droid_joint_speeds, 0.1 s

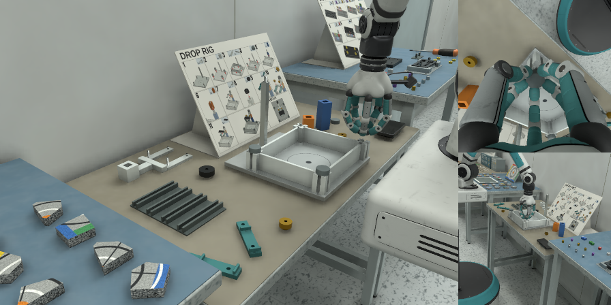R joints 47 20 123 0 37 -121, 356 -316 97, 0 0 -100, 27 96 0, 24, tips 0 -20 146, 20 -7 146, 12 17 146, -11 15 146, -17 -6 146. Torso joints 626. Base. Camera 36 642 471, 56 -71 -42, -79 -62 0

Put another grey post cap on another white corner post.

[0.01, 0.04, 0.02, 0.00, -0.06, -0.01, 0.94, 0.000, 0.000, 0.000, 0.000, 0.000, 0.000, 0.000, 0.000, 0.000, 0.000, 0.000, 0.000, 0.000, 0.000, 0.000, 0.000, 0.000, 0.000, 0.00]
